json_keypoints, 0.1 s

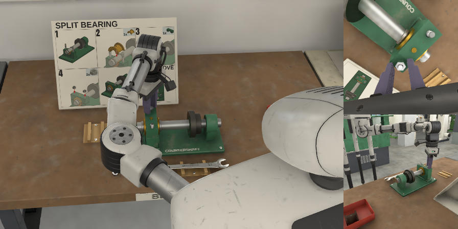R 865 -9 1000, 0 0 -100, -60 80 0, 26. Camera -80 343 1908, 67 -30 -68, -39 -92 3
{"arm": {"points": [865.3, -8.7, 1120.2, 878.9, -27.4, 1000.2, 851.1, 9.4, 1000.2]}}

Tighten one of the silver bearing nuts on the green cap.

{"arm": {"points": [865.2, -8.5, 1120.2, 886.1, -18.3, 1000.2, 844.0, 0.4, 1000.2]}}
